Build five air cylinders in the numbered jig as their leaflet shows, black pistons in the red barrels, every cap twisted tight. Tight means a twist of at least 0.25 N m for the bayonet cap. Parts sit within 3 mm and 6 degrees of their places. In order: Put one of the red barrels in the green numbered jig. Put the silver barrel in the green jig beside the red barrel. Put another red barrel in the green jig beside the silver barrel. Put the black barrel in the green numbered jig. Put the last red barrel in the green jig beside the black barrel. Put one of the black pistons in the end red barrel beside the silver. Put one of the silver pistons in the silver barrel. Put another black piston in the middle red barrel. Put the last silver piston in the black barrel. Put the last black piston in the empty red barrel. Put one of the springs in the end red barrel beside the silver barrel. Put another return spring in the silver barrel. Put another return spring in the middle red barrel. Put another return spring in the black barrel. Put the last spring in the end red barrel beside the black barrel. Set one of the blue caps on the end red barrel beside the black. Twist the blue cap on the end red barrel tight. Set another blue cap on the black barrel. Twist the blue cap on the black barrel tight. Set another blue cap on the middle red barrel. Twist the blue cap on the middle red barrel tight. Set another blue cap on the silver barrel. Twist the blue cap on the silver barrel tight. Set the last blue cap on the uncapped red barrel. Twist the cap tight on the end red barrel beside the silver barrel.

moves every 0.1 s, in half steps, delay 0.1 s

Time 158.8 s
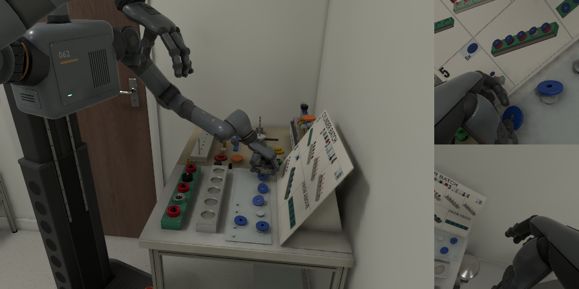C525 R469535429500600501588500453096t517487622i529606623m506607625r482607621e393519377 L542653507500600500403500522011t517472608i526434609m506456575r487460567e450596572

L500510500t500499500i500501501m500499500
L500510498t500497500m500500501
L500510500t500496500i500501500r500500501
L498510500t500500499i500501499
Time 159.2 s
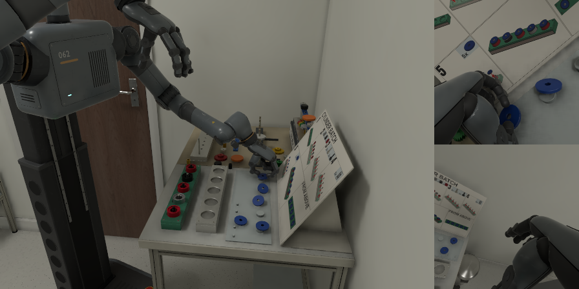C525 R469534429500600501588500453096t517487622i529606623m506607625r482607621e393519377 L542654507501600500403501523012t517474607i526436609m506456575r487460566e450596571

L498510500500500500500t500499500i500502499m500500497r500499498
Lr500500497
Lm500500497r500500497
Lm500500498r500500498
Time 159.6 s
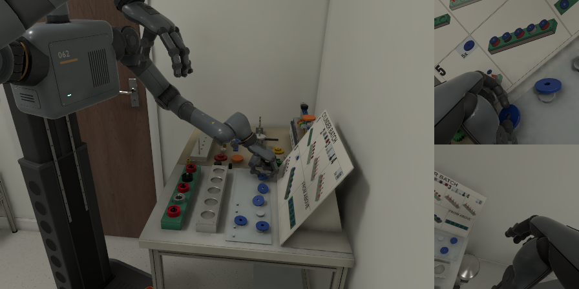C525 R469534429500600501588500453096t517487622i529606623m506607625r482607621e393519377 L542655507501600500403501523009t517473606i525437608m506456573r487460564e450596571

L500502502t500503502i500497501m500500499r500500499
L500496502t500507502i501491501m500500502r500500502
Lt500509502i501487501m500500503r500500503
Lt500510500i501489500m500500503r500500503
L498500500t500508500
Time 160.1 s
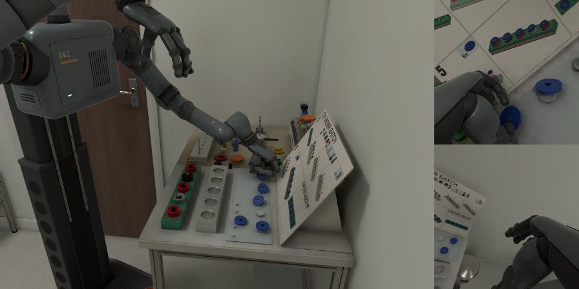C525 R469535428500600501588500453096t517487622i529606623m506607625r482607621e393519377 L542654507501600500403501523019t517478608i526429609m506456573r487460565e450596571

L498502500t500504500i500498500
L500504500t500501500
L500508500t500499500
hold
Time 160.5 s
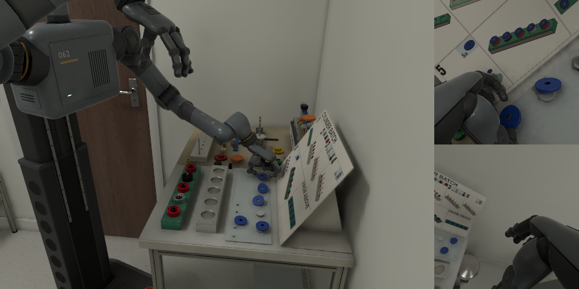C525 R469534428500600501588500453096t517487622i529606623m506607625r482607621e393519377 L542655507501600500403501523029t517485608i527424609m506456575r487460567e449596571

hold
hold
hold
L500486500t500501500i500498500
L500474500
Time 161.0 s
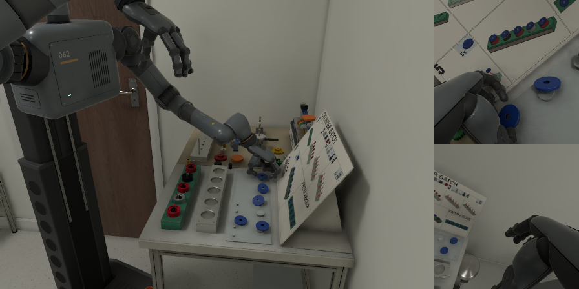C525 R469534429500600501588500453096t517487622i529606623m506607625r482607621e393519377 L542655507501600500403501523028t517484608i527424609m506456575r487460567e449597571

L500468502
L500468500
L500478500
L500492500
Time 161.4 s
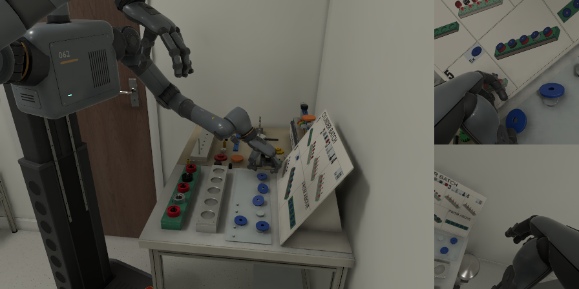C525 R469535429500600501588500453096t517487622i529606623m506607625r482607621e393519377 L542649507501600500403501522030t517485608i527422609m506456575r487460567e450595572

hold
hold
L498514500
L496526501
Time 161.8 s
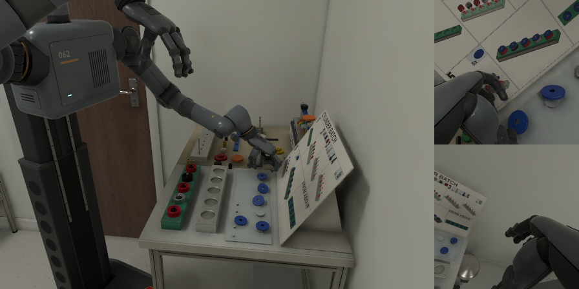C525 R469535428500600501588500453096t517487622i529606623m506607625r482607621e393519377 L542648507501600500403501523030t517485608i527422609m506456575r487460567e450595573

L496528501
L498522500
L498516500
L500512498
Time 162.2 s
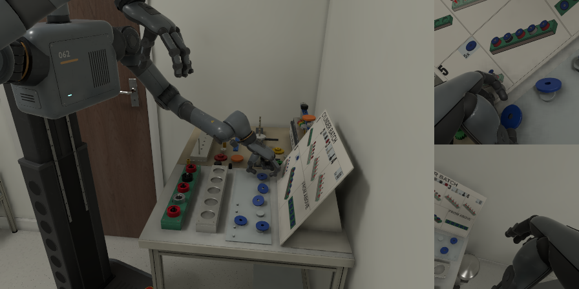C525 R469535428500600501588500453096t517487622i529606623m506607625r482607621e393519377 L541654508501600500403501523030t517485608i527422609m506456575r487460567e449596572

hold
hold
L500500502
hold
hold
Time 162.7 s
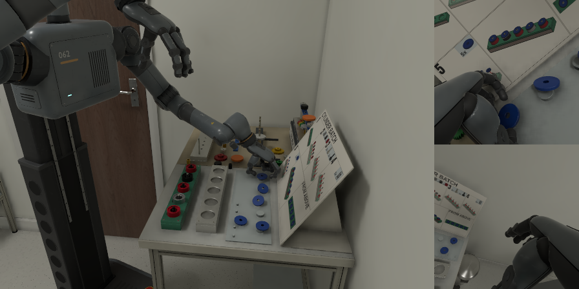C525 R469535428500600501588500453096t517487622i529606623m506607625r482607621e393519377 L541655508501600500403501523030t517485608i527422609m506456575r487460567e449597571

hold
Lt500495500i499505500
hold
Li500505500
Lt500497500i500505500
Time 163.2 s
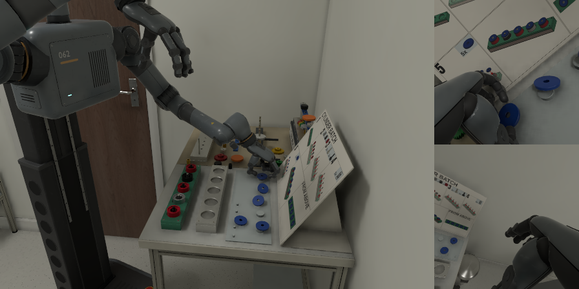C525 R469535428500600501588500453096t517487622i529606623m506607625r482607621e393519377 L541655508501600500403501523023t517481608i526426609m506456575r487460567e449597571

Li500505500
Lt500498500i500505500
Lt500499499i500503499
Lt501498499m500500499r500500499
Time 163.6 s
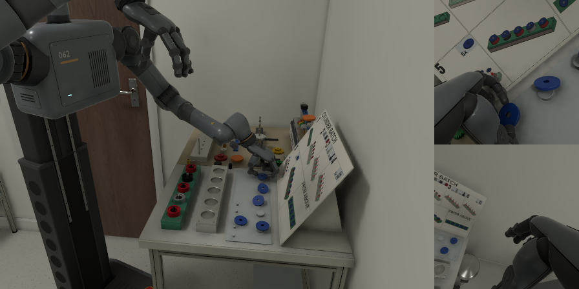C525 R469535429500600501588500453096t517487622i529606623m506607625r482607621e393519377 L541655508501600500403501523020t517480608i526430609m506456575r487460567e449597571

Lt501496499i500504499m500500498r500500498
Lm500500497
L500494500t500496499r500500498
L500484500
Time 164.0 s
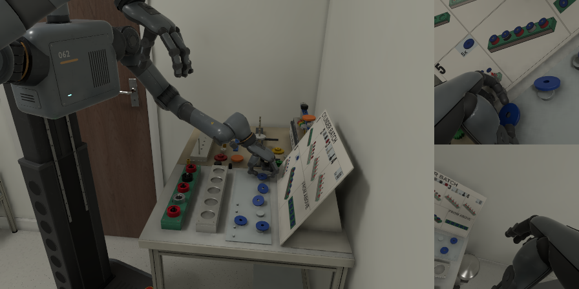C525 R469534429500600501588500453096t517487622i529606623m506607625r482607621e393519377 L541655508501600500403501523019t518479608i526430609m506456573r487460565e449597571

L500468500i500505498
L498452498
L492438501500492502500
L483428505500480502500t501494498i500507497m500500499r500499499
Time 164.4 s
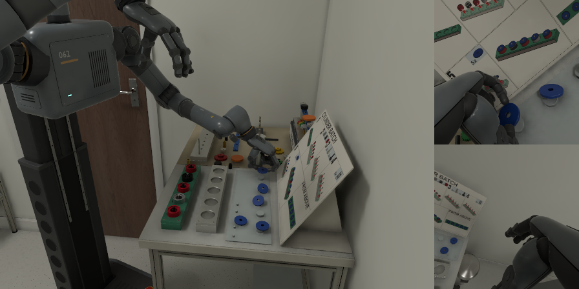C525 R469535429500600501588500453096t517487622i529606623m506607625r482607621e393519377 L541647508501600500402501522019t517479608i526430609m506456572r487460564e449596573

L461438507500472500500
L429464513500468500500t501493498i500509497m500500498r500499498
L407486517500466500500
L400498518500464502500t501492498i499510496e433520510
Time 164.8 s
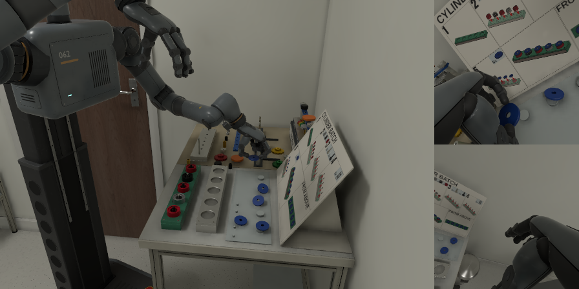C525 R470535428500600501588501453096t517487622i529606623m506607625r482607621e393519377 L530636510501600499400501501019t517479608i526430609m506456570r487459562e444598574

L399502516500464502500t501491498m500500499e434516508
L401502516502466502500
L401502516502466502500t501489497i499511495m500500499r500500499
L400502518500464502500
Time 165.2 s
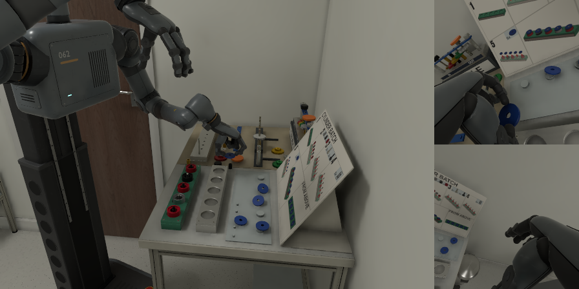C525 R469534429500600501588500453096t517487622i529606623m506607625r482607621e393519377 L511635513501600500403501478019t517479608i526431609m506456569r487459562e429601576

L400502518500464502500t501488496i499512494m500500499r500500499
L399502516502464502500e430502496
L405504515502468502500t502487496i499514494m500500499r500500499e437496499
L419510514500472502500e441494498
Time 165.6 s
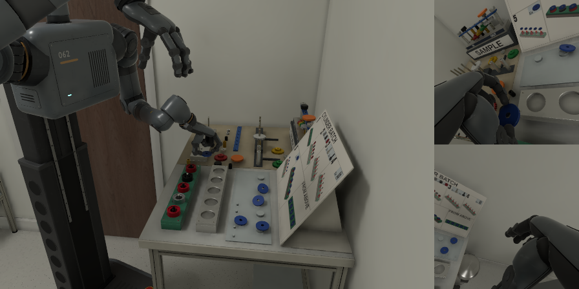C525 R469534429500600501588500453096t517487622i529606623m506607625r482607621e393519377 L487635517501600500413501450019t516479608i526431609m506456568r487459560e412603575

L439520511500476502500t503485495i499515493m500500499
L461528507500480502500
L478524502500488500500
L492512499t502484494i499516492m500500499r500499499
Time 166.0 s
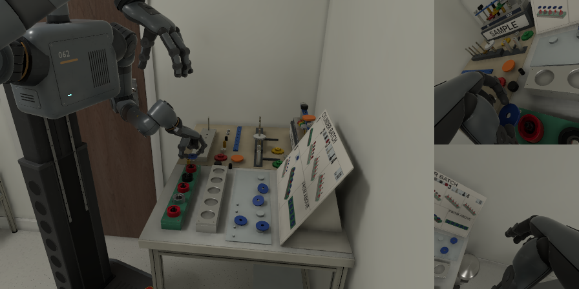C525 R469534429500600501588500453096t517487622i529606623m506607625r482607621e393519377 L476639519500600500422500437019t517479608i526431609m506456567r487459560e401602575

hold
L500500500500500502500t502482494i498517492m500499498r500499498
Li499518491
L500500500t503481493
